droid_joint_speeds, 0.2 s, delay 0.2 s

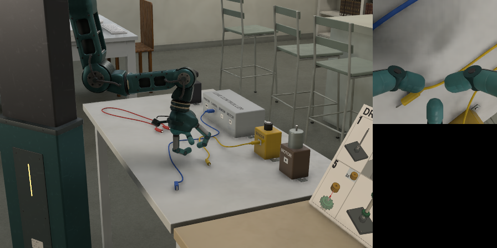R joints 65 2 95 -11 -107 -49, 249 -295 890, 42 -14 -90, 85 -28 44, 25, tips 0 -21 136, 18 10 137, -18 10 137. Torso joints 836. Base. Camera -1144 -1069 1538, 82 47 -34, 50 -87 0

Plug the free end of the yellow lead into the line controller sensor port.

[0.01, 0.26, -0.52, -0.06, 0.17, 0.03, 0.83, 0.000, 0.000, 0.000, 0.000, 0.000, 0.000, 0.000, 0.000, 0.000, 0.000, 0.000, 0.000, 0.00]
